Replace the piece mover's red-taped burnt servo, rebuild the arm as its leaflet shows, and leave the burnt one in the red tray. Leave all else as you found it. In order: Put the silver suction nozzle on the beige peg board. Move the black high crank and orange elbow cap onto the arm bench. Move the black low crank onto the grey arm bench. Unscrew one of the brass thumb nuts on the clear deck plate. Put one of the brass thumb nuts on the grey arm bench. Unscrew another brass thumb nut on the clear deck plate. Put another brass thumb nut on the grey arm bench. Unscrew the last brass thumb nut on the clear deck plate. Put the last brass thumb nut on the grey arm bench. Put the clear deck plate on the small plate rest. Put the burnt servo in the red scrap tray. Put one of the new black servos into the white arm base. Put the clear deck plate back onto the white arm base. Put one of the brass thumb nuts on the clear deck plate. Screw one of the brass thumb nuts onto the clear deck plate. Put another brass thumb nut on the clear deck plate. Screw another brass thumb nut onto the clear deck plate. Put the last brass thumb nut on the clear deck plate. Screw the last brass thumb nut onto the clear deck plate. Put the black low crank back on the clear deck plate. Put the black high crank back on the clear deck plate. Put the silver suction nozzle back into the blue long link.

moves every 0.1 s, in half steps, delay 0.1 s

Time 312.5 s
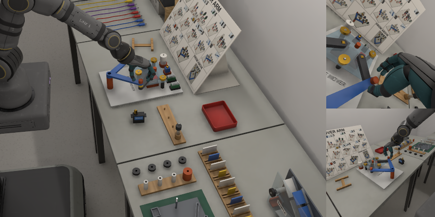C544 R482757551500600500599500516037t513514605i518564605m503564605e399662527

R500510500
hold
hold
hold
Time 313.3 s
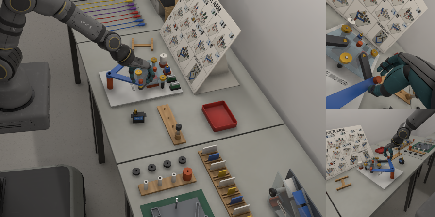C544 R482759551500600500599500516034t513516605i518563605m503562605e399662528

Rt500505500i500496500m500495500
Rt500505500i500496500m500495500
Rt500505500i500496500m500495500
Rt500506500i500496500m500495500
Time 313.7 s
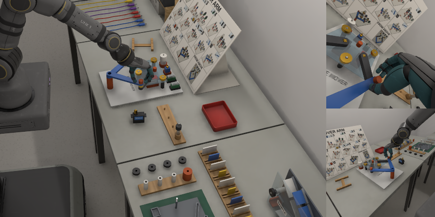C544 R482759551500600500599500516025t513520605i518558605m503556605e399662528

Ri500496500m500495500
Rt500506499i500496500m500495500
Rt500507499i500496500m500500499
Ri500496501m500501500
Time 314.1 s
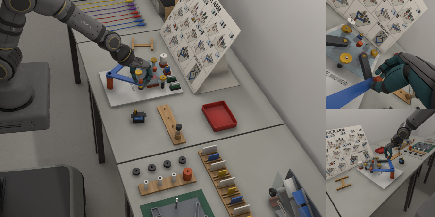C544 R482759551500600500599500516014t512525605i518553605m503550606e399662527

Rt501500500i500496500
Rt500499500i500495500
Ri500493500
Rt500501500i500497500
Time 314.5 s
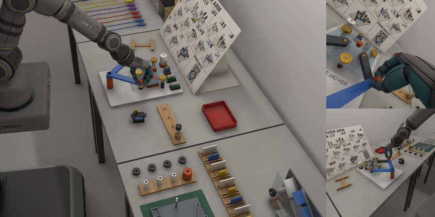C544 R482759551500600500599500516012t512526604i518548606m503552605e399662528

Rt501510497i500495497m500497498
Rt502519493i499489494m500494497
Rt503522492i499488493m500493497
Rt502515495i499493496m500494498
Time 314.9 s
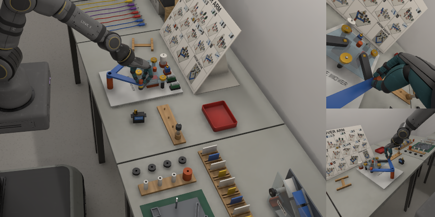C544 R482759551500600500599500516007t513529604i518545605m503551605e399662528

Ri499494497
hold
Rt501512495i499493497m501492497
Rt502514494i499491496
Rt502517493i499490496m501491497
R500496496t503518492i500489495m501491496
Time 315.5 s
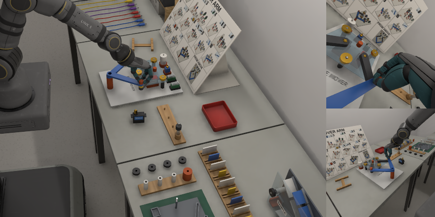C544 R482759551500600500599500517001t512534603i517542604m503551605e399662528

R500494496m501490496
R500492496t503519491m501489496
Rt501514494i498498499m500489496
R502492498
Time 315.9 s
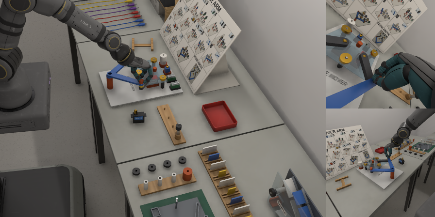C544 R482758551500600500599500517000t514535603i519535601m504552606e399662527

R500490498t501514494i498498499m500488495
R500488496t502517492i499495497
R500484496t503518492i499493497
R500482496m501487495
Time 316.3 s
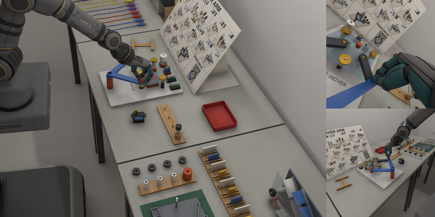C544 R482757551500600500599500516000t513535603i518536602m503552606e398661527

R500482498i498494497
R500482498t503519491
R500484500i499493496m500487494
Rt503518492i499495497
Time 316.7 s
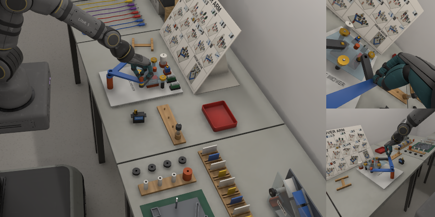C544 R482755550500600500599500516000t513535603i518536602m504552606e397661526

R500492500t502511496i499499500m500489496
hold
Rt503514494i500496498m500489495
Rt503517492i500494497m500489495
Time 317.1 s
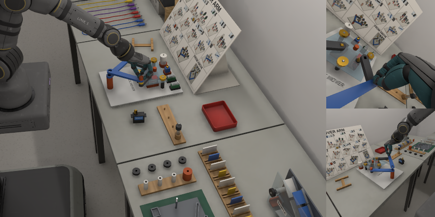C544 R482754550500600500599500516000t512534604i517536603m504551606e396661526

Rt504520491i500493496m500488494
R502500500t503521490
hold
Ri500492496m501487494
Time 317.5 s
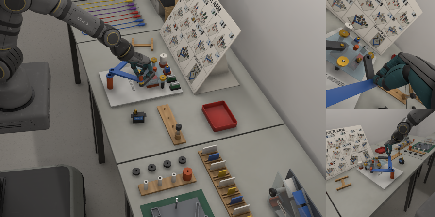C544 R482754550500600500599500516000t511535603i516536602m503551606e396661526

Ri501492496
hold
hold
hold
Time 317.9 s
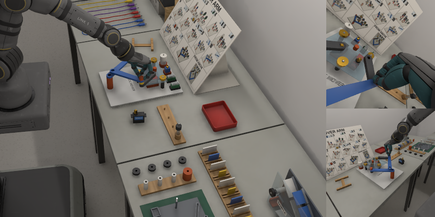C544 R482754551500600500599500516000t512535603i517535602m503551606e396661526

R502494494
R504492486
R506490476
R506494466
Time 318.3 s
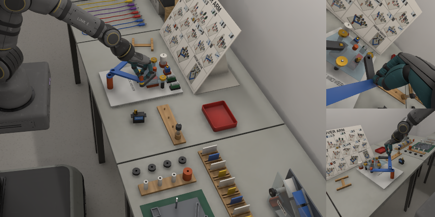C544 R483753550500600500599500516000t512535603i517535602m503551606e396661526

R506494462
R506496458
R508498446
R512502434
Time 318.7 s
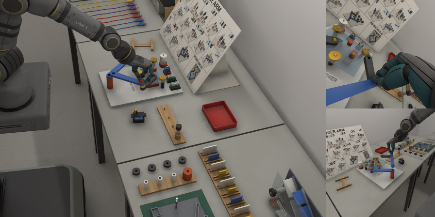C544 R483752544500600500599500516000t512535603i517535602m503551606e396661523

R514502424e504508450
R514502420
R514500420
R512502420
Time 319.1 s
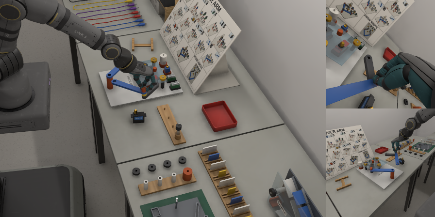C544 R485753533500600500599500516000t512535603i517535602m503551606e396662517

R514502420t503519491m501486493
R514504418
R512506418
R512506420
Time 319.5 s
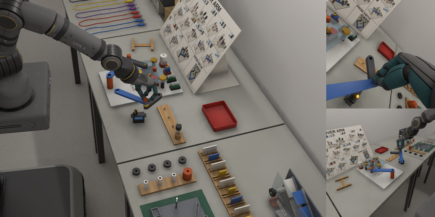C544 R487753521500600500599500517000t512535603i517535602m501550605e396664509

R512506418
R512506418
R510512428
R510516440
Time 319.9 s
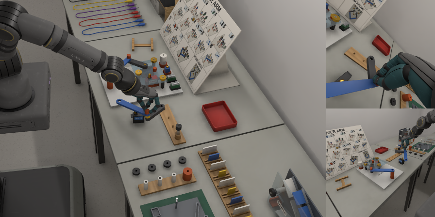C544 R489754508500600500599500516000t512535603i517535602m501550605e397667501

R508520450
R508522454
R508522456
R506524458t502519491m503486493
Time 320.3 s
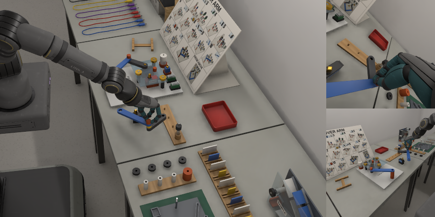C544 R490757500500600500599500516000t512535603i517535602m501550605e398670495

R506528466
R504532474
R504534480
R504534484
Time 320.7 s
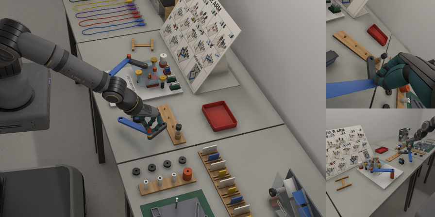C544 R491763495500600500599500516000t512535603i517535602m501550605e399675490

R502526490
Rt501519491
hold
hold
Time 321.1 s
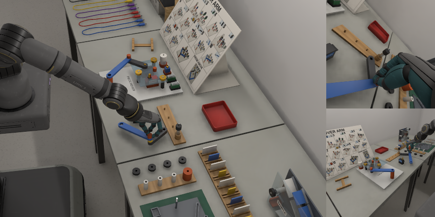C544 R491766493500600500599500516000t512535603i517535602m501550605e401676489

hold
R500500500
R500504500
R500510500
R500514500t500519492m503485493
R500516500
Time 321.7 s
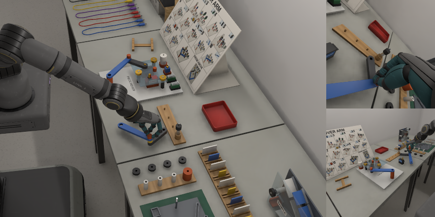C544 R491767493500600500599500516000t512535603i517535602m501550605e401676489

R502514500
R502514500
R502512502
R500510502
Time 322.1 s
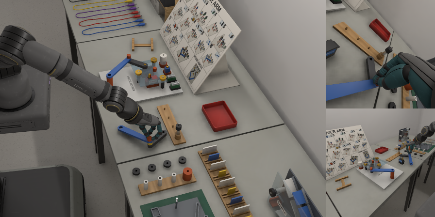C544 R491769493500600500599500516000t511534604i517535602m501550606e402678489

R500508502
R500508500
R500508500
R500508498
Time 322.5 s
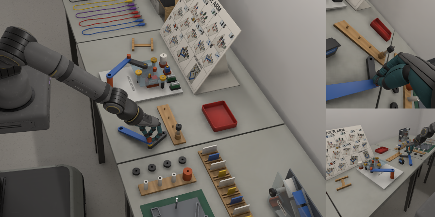C544 R491771494500600500599500516000t511534604i517535602m501550606e403678488

R500498500t499520491i499492496m503484492
Rt504522489m503488495
hold
hold
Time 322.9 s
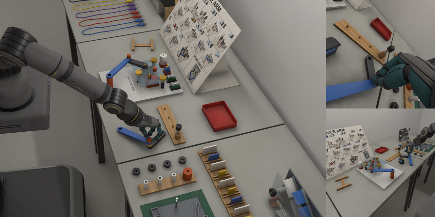C544 R491771493500600500599500516000t511534604i517534602m503550606e403678488

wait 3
R500500500
R500502500t503520490
hold
R502504498
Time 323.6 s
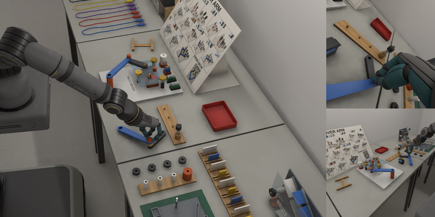C544 R491771494500600500599500516000t512535604i517535602m503551606e403678488

hold
R502506500
R500498500
hold
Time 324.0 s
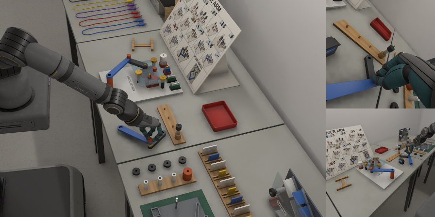C544 R492771493500600500599500516000t512535604i517535602m503551606e403678488

hold
hold
hold
hold
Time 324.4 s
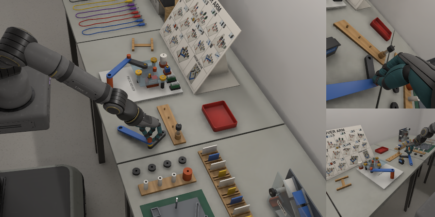C544 R492771493500600500599500516000t512535604i517535602m503551606e403678488

Rt501511496i499496498m501493497
Rt500501500i500499500m500499500
R500500500t500499500i500501500m500501500
Rt501499500i501502500m500502500
Rt501498500i500503500m500503500
